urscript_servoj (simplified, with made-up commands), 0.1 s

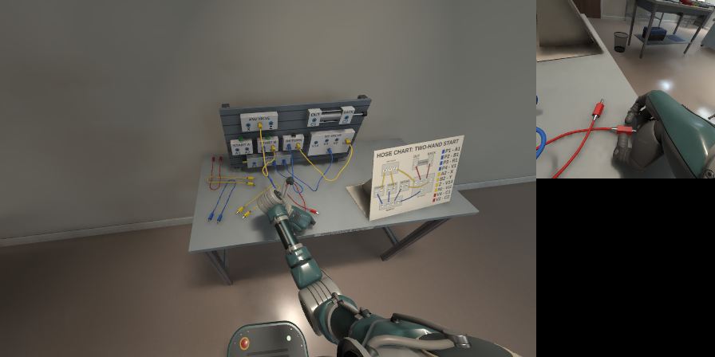R joints 18 -2 -18 81 -39 -115 144, 499 -189 770, 35 -28 -90, -63 -78 -1, 10, tips 18 29 107, 18 62 108, 6 45 63, -10 43 56, -22 42 51. Torso joints 731. Base. Head -5 48. Camera 132 -9 1450, 67 -6 -74, -9 -100 0
servoj([0.3101, -0.0356, -0.3226, 1.4101, -0.6836, -2.0009, 2.5139])
rq_move(230)
set_thumb([0.018, 0.029, 0.107])
set_index([0.018, 0.062, 0.108])
set_middle([0.006, 0.045, 0.063])
set_ring([-0.010, 0.043, 0.056])
set_little([-0.022, 0.042, 0.051])
set_torso([0.731])
set_base([0.000, 0.000, 0.0000])
set_head([-0.0858, 0.8363])

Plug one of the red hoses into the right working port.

servoj([0.2693, -0.1153, -0.2582, 1.4979, -0.8220, -2.0154, 2.4132])
rq_move(218)
set_thumb([0.017, 0.026, 0.107])
set_index([0.017, 0.067, 0.108])
set_middle([0.006, 0.044, 0.069])
set_ring([-0.010, 0.041, 0.062])
set_little([-0.022, 0.041, 0.054])
set_head([-0.0882, 0.8363])
